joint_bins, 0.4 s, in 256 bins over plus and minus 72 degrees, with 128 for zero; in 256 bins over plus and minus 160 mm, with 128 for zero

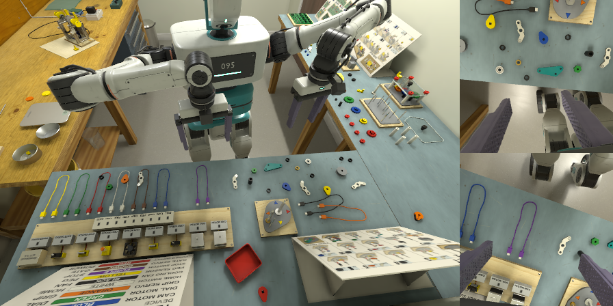R joints 111 39 -85 118 -67 98 -99, 350 -129 253, 0 0 -100, 0 100 0, 128. L joints 139 45 -115 113 125 -89 63, 372 197 281, -1 0 -100, 6 -100 0, 74. Torso joints 365. Base. Camera 782 -192 782, -56 19 -81, 29 96 2

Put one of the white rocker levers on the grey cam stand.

128 128 128 128 128 128 128 255 107 125 116 118 109 146 125 64 129 128 128 128
